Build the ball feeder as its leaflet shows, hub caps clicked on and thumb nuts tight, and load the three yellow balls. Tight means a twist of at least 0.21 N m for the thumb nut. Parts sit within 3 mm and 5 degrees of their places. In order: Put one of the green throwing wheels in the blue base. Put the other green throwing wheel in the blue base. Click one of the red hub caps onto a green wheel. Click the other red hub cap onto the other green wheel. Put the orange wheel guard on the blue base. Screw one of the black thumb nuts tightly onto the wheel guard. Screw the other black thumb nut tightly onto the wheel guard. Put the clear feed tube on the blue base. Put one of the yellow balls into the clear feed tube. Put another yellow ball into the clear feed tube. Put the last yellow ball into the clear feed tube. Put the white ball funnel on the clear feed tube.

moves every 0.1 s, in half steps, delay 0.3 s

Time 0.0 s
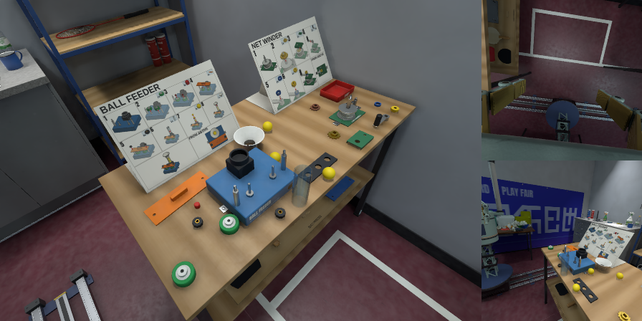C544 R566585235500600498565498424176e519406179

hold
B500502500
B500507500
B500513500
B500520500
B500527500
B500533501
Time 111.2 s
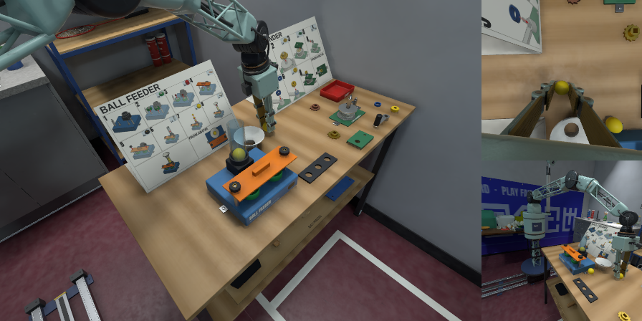C544 R513649450514599507551498414038e444508355

R478410444496498507500
R471416431494498508500
R469422428491498508500
R469422428491498508500
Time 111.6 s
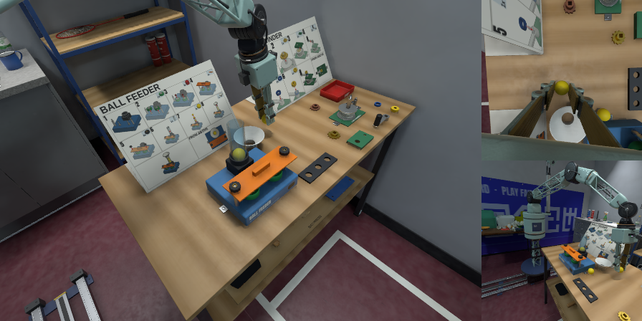C544 R511633445515599508552499415038e442486350

R471422425490498510500
R472422423490498510500
R471420425491498508500
R470420427491496508500
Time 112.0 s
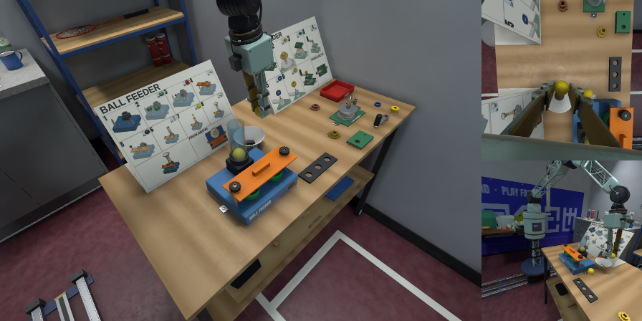C544 R504616430512599506554499416038e439462340

R469422428491496511500
R471424428491498511500
R471426428491498508500
R467432427491498508500
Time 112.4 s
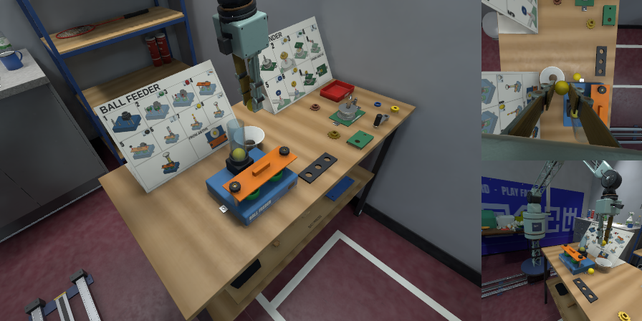C544 R498598413508600504556499417038e435443328

R465464421491498508500
R467500421493496510500
R479534446
R491546476494500505500
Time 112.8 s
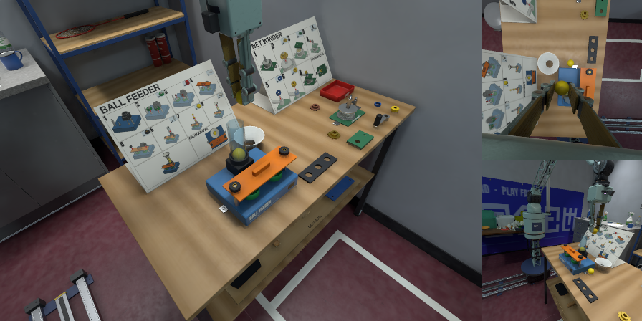C544 R491583397504600501557499418038e430428316

R499546496
R500534500
R500520497
R501514499
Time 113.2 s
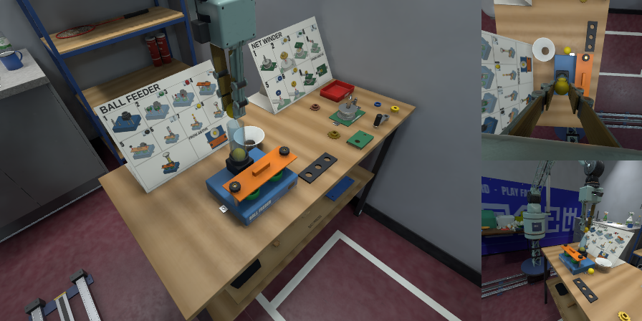C544 R487590388500600498558499419038e432429316

hold
hold
hold
R500500500500500500517
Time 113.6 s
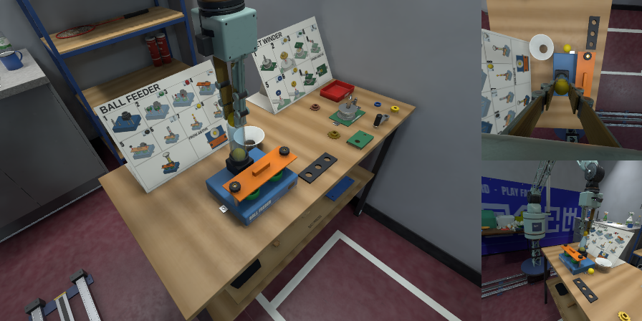C544 R487594388500600498559498419038e433431317

hold
hold
hold
hold
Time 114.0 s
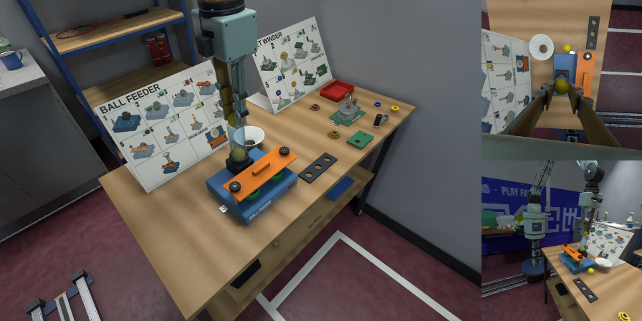C544 R487594388500600498559498419039e433431317

hold
R501490501
R507470504
R526462516500498500500
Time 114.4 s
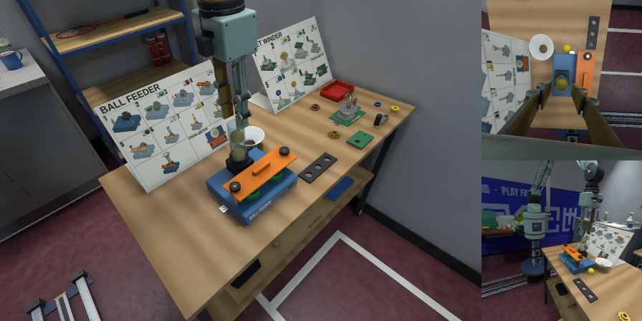C544 R487594388500600498559498419055e433431317

R555470536500494500500
R569508545499492501500
R565554540500494500500
R557586535501496499500
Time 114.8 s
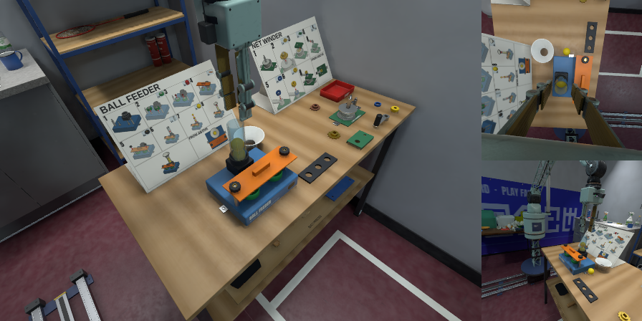C544 R493587391500600498560498420055e434431317

R554596534503496497500
R555596536503496497500
R555594536503496497500
R548598531504496496500
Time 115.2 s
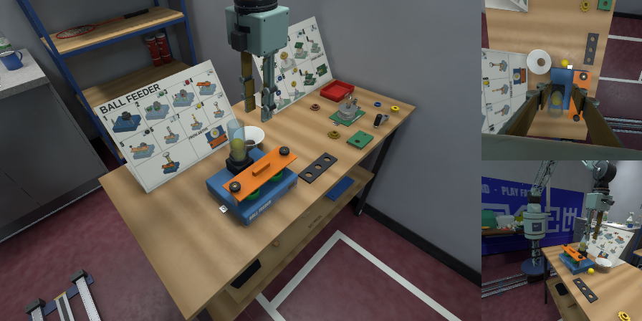C544 R506602400499600496563498423055e445449326

R531604518
R514594506
R506578503
R500556500
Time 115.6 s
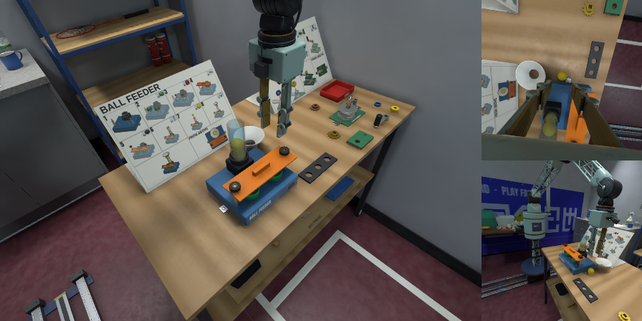C544 R516623406498600496565498424055e454470333

R500538500
R500526500
R500516500
R500508500
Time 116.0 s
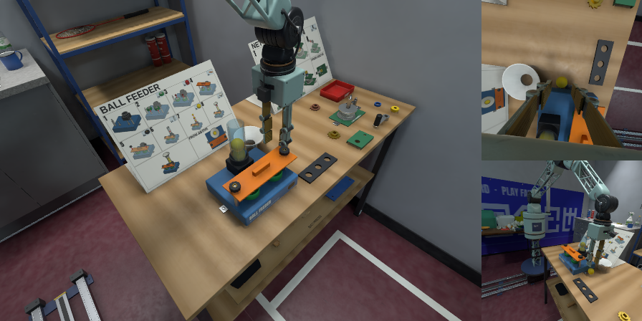C544 R517636406500600498565498424055e456478335

hold
hold
hold
R500516500
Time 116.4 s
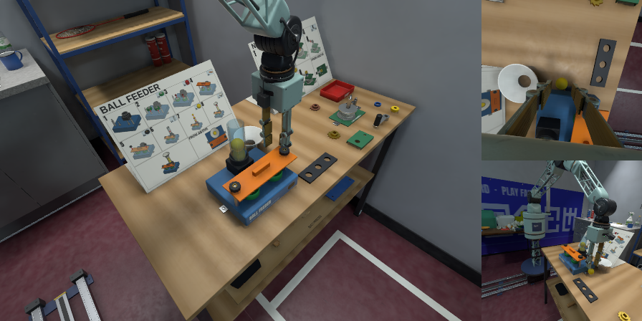C544 R517638406500600498565499424055e457479336

R500530500
R499540501
R497536500
R500530500
R500522500
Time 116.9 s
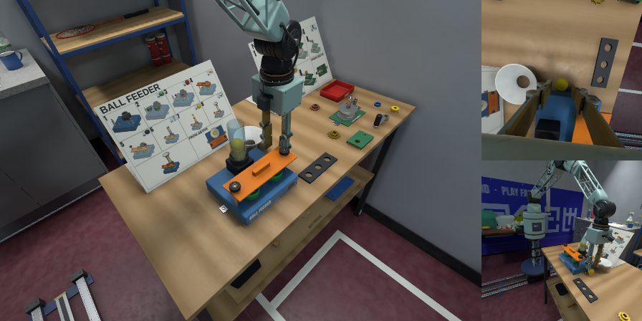C544 R517643406500600498565498424055e457482337

R500514500
R500512500
hold
hold
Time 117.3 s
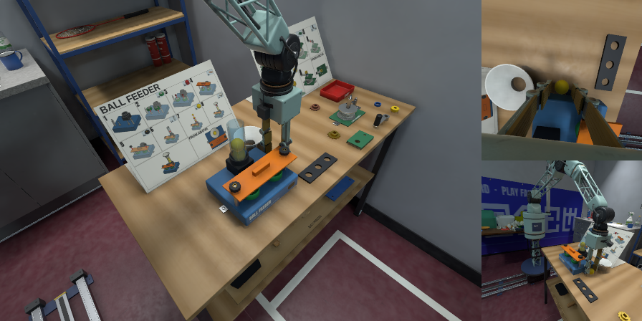C544 R516648406500600498565498424055e458486338

hold
R500500500500500500475
hold
hold
